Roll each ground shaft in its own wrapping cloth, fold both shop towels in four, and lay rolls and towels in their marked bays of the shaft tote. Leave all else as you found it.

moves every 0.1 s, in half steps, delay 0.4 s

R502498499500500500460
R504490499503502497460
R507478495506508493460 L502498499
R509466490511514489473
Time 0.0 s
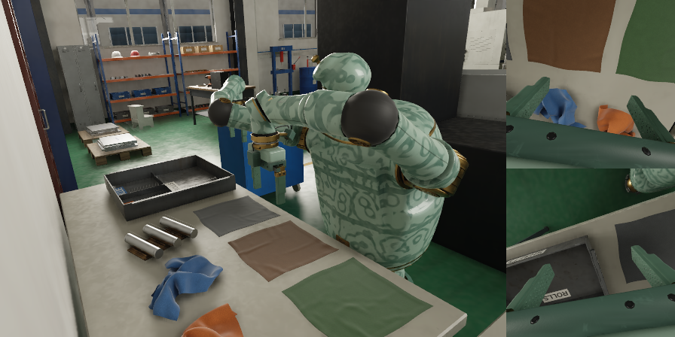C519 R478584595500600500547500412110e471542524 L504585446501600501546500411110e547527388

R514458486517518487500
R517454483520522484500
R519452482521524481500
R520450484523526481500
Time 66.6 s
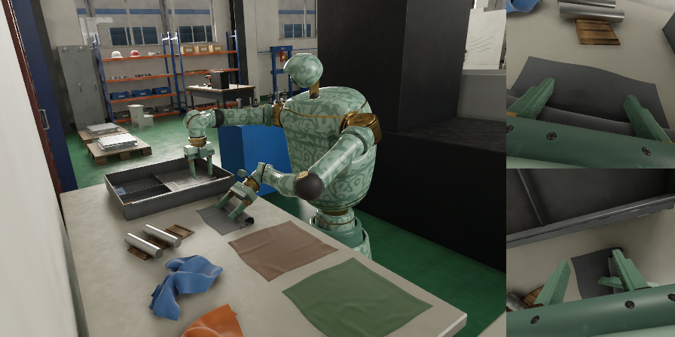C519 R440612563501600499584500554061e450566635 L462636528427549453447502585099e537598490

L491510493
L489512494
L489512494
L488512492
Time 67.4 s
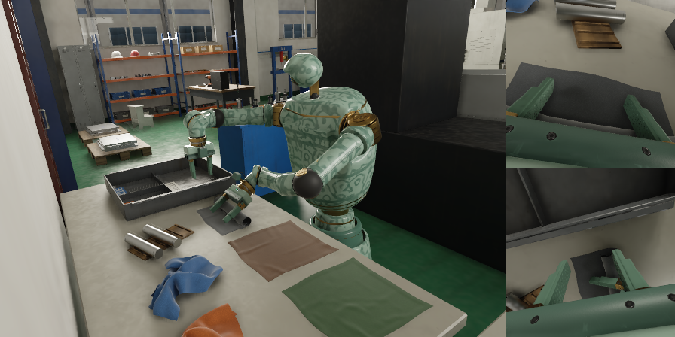C519 R440612563501600499584500554061e450566635 L457638525427549453447502585100e536596490

hold
hold
L499498498501500502500
L497498497
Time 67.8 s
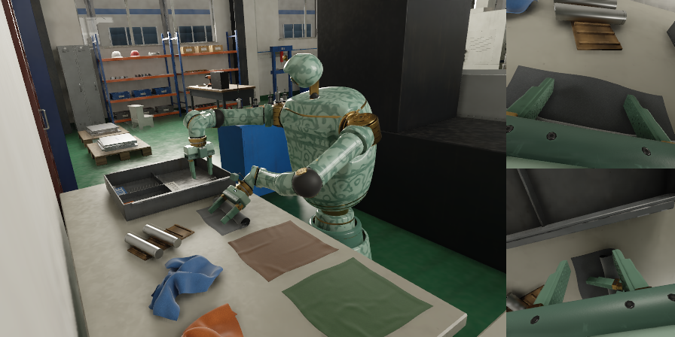C519 R440612563501600499584500554061e450566635 L456638524427550453447502585100e535596490

L497490497
L500482500
L511476506
L522476513
L529476519
L529476521
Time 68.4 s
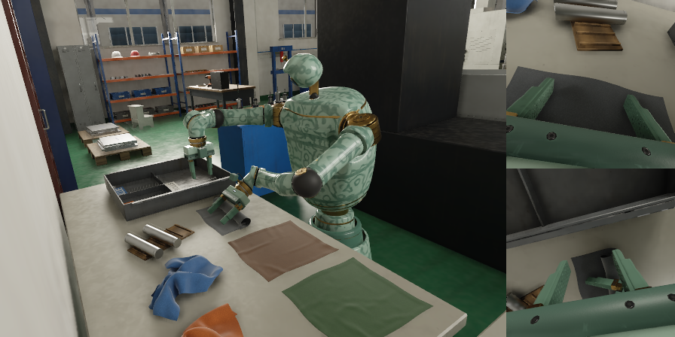C519 R440612563501600499584500554061e450566635 L455637523427550453447502585100e535595490

L526482518
L523488515
L514492508
hold
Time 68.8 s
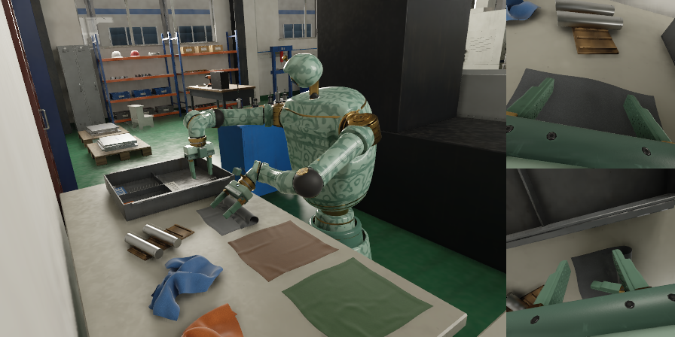C519 R440612563501600499584500554061e450566635 L459632526427550454447501585100e536595489

hold
hold
L507496506499500503500
L512494510498500505500
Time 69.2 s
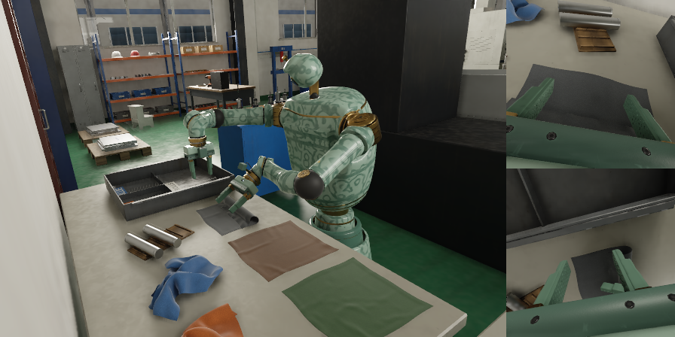C519 R440612563501600499584500554061e450566635 L464630528427550454447501585100e537597489

L519492516495500508500
L522490519494500511500
L528490522492498514500
L529492521492498512500
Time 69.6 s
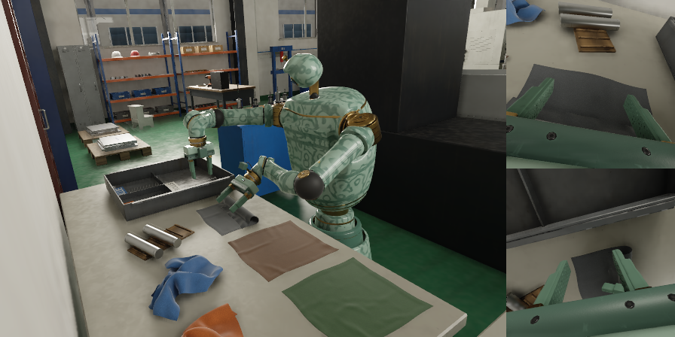C519 R440612563501600499584500554061e450566635 L464629529426548453447501585100e537597489

L531496520495500508500e507526512
L532500518498500505500e509526512
L532502516e511528511
L527504515
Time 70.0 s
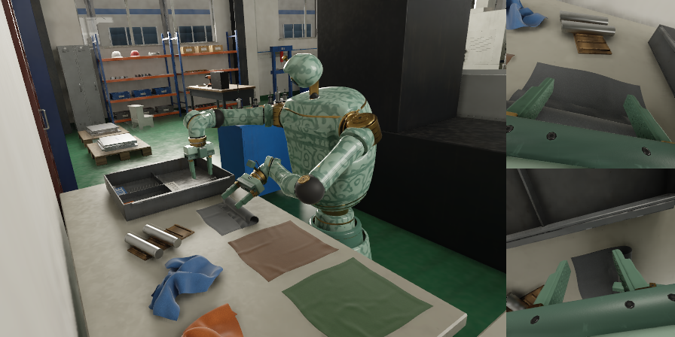C519 R440612563501600499584500554061e450566635 L469627533423540451447500584100e538602491

L520504512498500501500
L514502508
L508502503
hold
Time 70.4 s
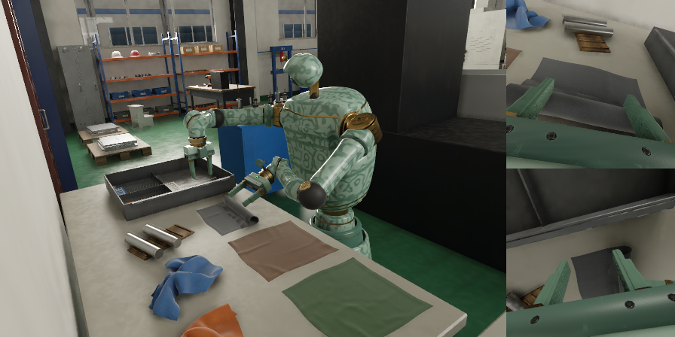C519 R440612563501600499584500554061e450566635 L476627536422537450447500585100e540608494

hold
hold
hold
L501502502
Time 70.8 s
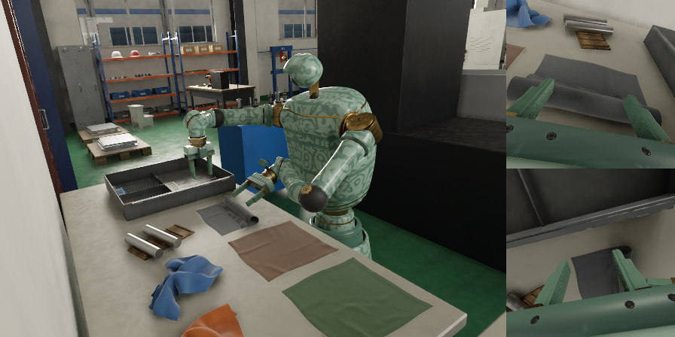C519 R440612563501600499584500554061e450566635 L478628538421536450447501585100e541611495

L501504502
L501506502
L503506501
L502504499
L500504500
L500504500
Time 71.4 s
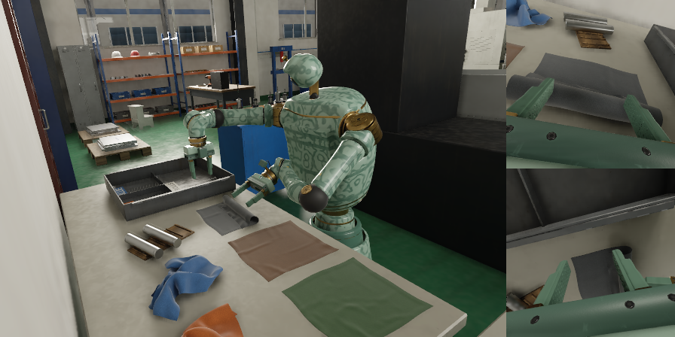C519 R440612563501600499584500554061e450566635 L478629538421537450447501585100e541611495

L501506502
L503506501
L503506501
L502506499
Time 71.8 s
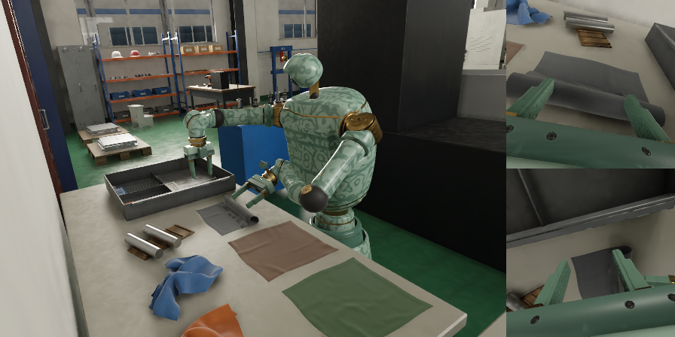C519 R440612563501600499584500554061e450566635 L478630538421536450447501585100e541611495

L500506500
L500498500
hold
hold
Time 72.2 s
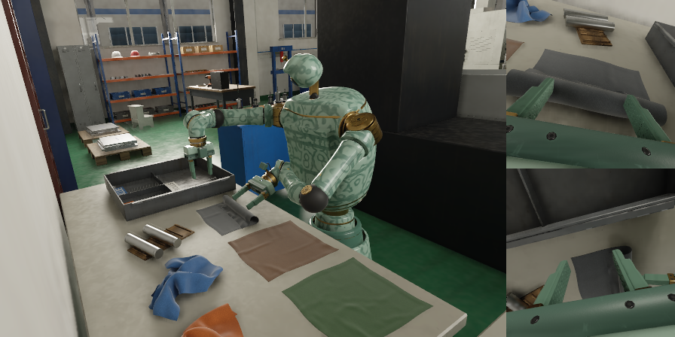C519 R440612563501600499584500554061e450566635 L478632538421536450447501585100e542612495

hold
hold
hold
hold
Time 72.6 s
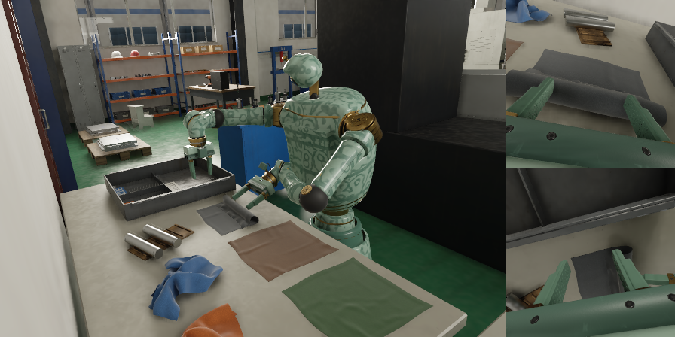C519 R440612563501600499584500554061e450566635 L478631538421537450447501585100e542612495

L503502501
L500502500
L494502496
L486500491
L480502488
L480502486
L480502486
L480502486
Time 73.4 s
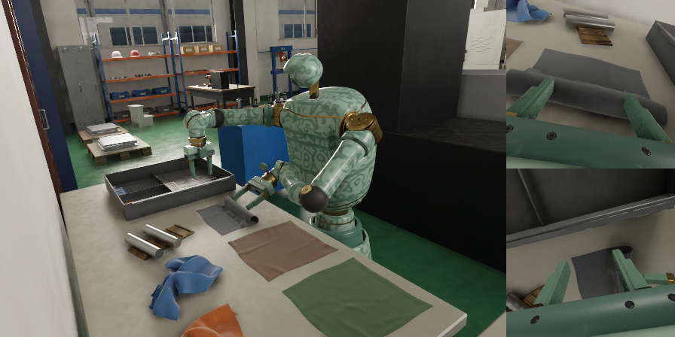C519 R440612563501600499584500554061e450566635 L478632538421536450447501585100e541611495

L480504486
L480504486
L482504488
L482502488
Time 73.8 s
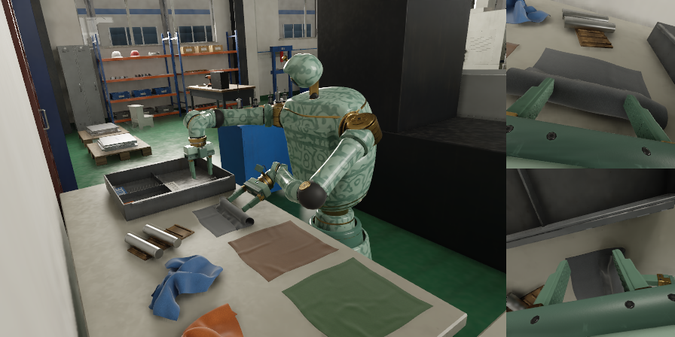C519 R440612563501600499584500554061e450566635 L474632535421536450447501585100e539607493

L480504488
L480504486
L480502486
L482504488
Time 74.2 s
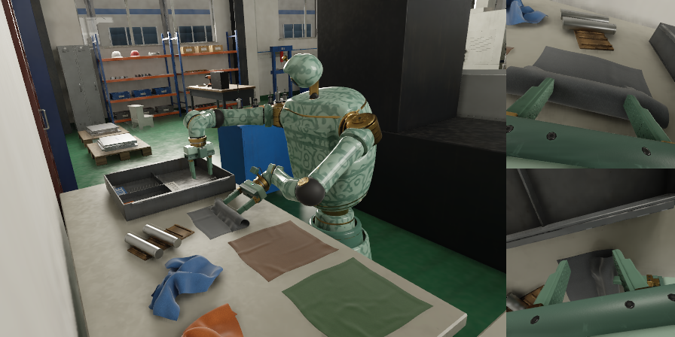C519 R440612563501600499584500554061e450566635 L469633532421536450447501585100e538604492

L480504488
L480502488
L480502486
L482504488
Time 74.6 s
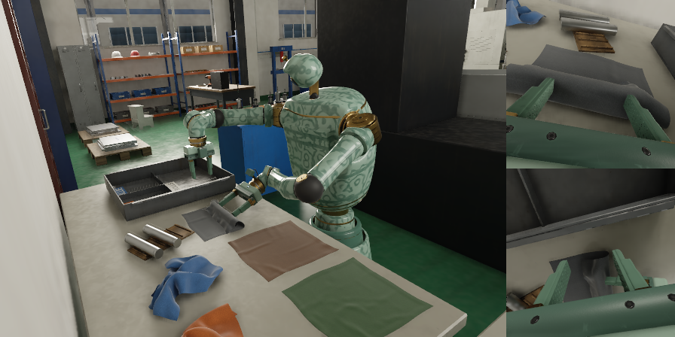C519 R440612563501600499584500554061e450566635 L465634530421536450447501585100e537601491

L480504488
L480504488
L480504488
L482504488
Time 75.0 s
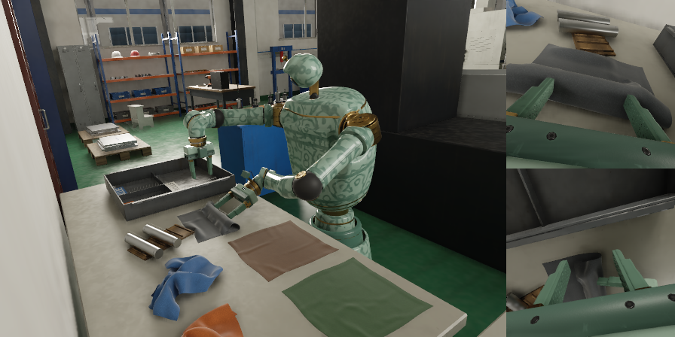C519 R440612563501600499584500554061e450566635 L461635527421536450447501585100e536598491

L482502488
L480502486
L480504488
L480504488
